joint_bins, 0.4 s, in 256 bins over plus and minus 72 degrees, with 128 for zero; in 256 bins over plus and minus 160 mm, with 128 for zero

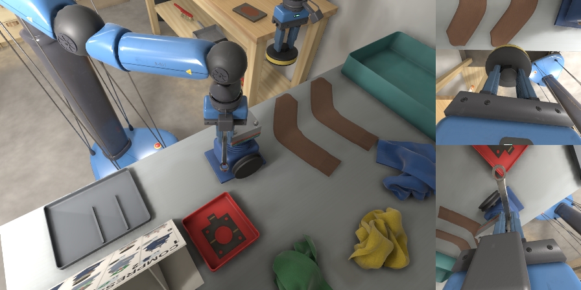R joints -11 51 46 0 -97 70, 697 -100 1076, 0 0 -100, -87 -50 -1, 13. L joints 8 49 56 0 -105 135, 689 299 1107, 0 0 -100, -60 -80 0, 36. Torso joints 829. Base. Camera 878 -437 1589, -29 49 -82, 86 51 0

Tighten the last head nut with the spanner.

127 125 135 127 125 134 0 128 127 129 128 128 128 0 128 128 128 128
